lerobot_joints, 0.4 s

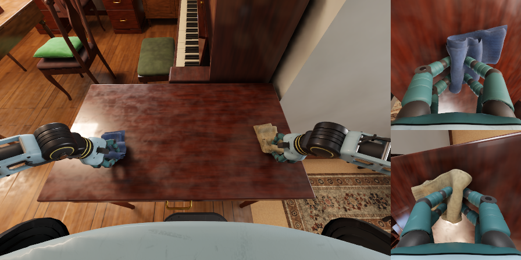R joints 88 88 -119 134 50 -57 -116, 373 -312 157, 32 -1 -95, -95 9 -32, 7, tips 19 -12 132, 19 11 132, -19 12 132, -19 -26 132. L joints 79 91 -110 135 -123 57 50, 350 305 160, 25 -6 -97, 97 -4 25, 17, tips 19 21 132, 19 -12 132, -19 -9 132, -19 20 132. Torso joints 690. Base. Head 0 58. Camera 121 0 704, 53 0 -85, 0 -100 0
{"right_j1.pos": 87.7, "right_j2.pos": 87.6, "right_j3.pos": -119.3, "right_j4.pos": 133.7, "right_j5.pos": 49.7, "right_j6.pos": -57.3, "right_j7.pos": -116.3, "right_grip.pos": 7, "right_thumb_x.pos": 18.5, "right_thumb_y.pos": -12.4, "right_thumb_z.pos": 131.9, "right_index_x.pos": 18.6, "right_index_y.pos": 11.3, "right_index_z.pos": 131.8, "right_middle_x.pos": -18.6, "right_middle_y.pos": 12.2, "right_middle_z.pos": 131.9, "right_ring_x.pos": -18.6, "right_ring_y.pos": -25.9, "right_ring_z.pos": 131.8, "left_j1.pos": 79.0, "left_j2.pos": 91.4, "left_j3.pos": -109.8, "left_j4.pos": 135.4, "left_j5.pos": -122.8, "left_j6.pos": 56.5, "left_j7.pos": 49.9, "left_grip.pos": 15, "left_thumb_x.pos": 18.6, "left_thumb_y.pos": 21.2, "left_thumb_z.pos": 131.8, "left_index_x.pos": 18.6, "left_index_y.pos": -11.7, "left_index_z.pos": 131.9, "left_middle_x.pos": -18.6, "left_middle_y.pos": -8.8, "left_middle_z.pos": 132.3, "left_ring_x.pos": -18.6, "left_ring_y.pos": 20.0, "left_ring_z.pos": 132.0, "t1.pos": 689.8, "forward.pos": 0.0, "left.pos": 0.0, "turn_left.pos": 0.0, "pan.pos": 0.0, "tilt.pos": 58.0}

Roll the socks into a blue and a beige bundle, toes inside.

{"right_j1.pos": 89.2, "right_j2.pos": 93.6, "right_j3.pos": -116.4, "right_j4.pos": 138.1, "right_j5.pos": 67.3, "right_j6.pos": -67.4, "right_j7.pos": -127.3, "right_grip.pos": 0, "right_thumb_x.pos": 18.5, "right_thumb_y.pos": -9.7, "right_thumb_z.pos": 130.9, "right_index_x.pos": 18.6, "right_index_y.pos": 4.4, "right_index_z.pos": 131.2, "right_middle_x.pos": -18.6, "right_middle_y.pos": 2.9, "right_middle_z.pos": 131.1, "right_ring_x.pos": -18.6, "right_ring_y.pos": -24.5, "right_ring_z.pos": 131.2, "left_j1.pos": 85.0, "left_j2.pos": 94.9, "left_j3.pos": -111.3, "left_j4.pos": 138.0, "left_j5.pos": -108.6, "left_j6.pos": 67.4, "left_j7.pos": 43.6, "left_grip.pos": 0, "left_thumb_x.pos": 18.6, "left_thumb_y.pos": 18.8, "left_thumb_z.pos": 131.1, "left_index_x.pos": 18.6, "left_index_y.pos": -2.3, "left_index_z.pos": 131.1, "left_middle_x.pos": -18.6, "left_middle_y.pos": -0.9, "left_middle_z.pos": 131.3, "left_ring_x.pos": -18.6, "left_ring_y.pos": 16.8, "left_ring_z.pos": 131.1, "t1.pos": 688.0, "forward.pos": 0.0, "left.pos": 0.1, "turn_left.pos": 0.0, "pan.pos": 0.0, "tilt.pos": 58.0}
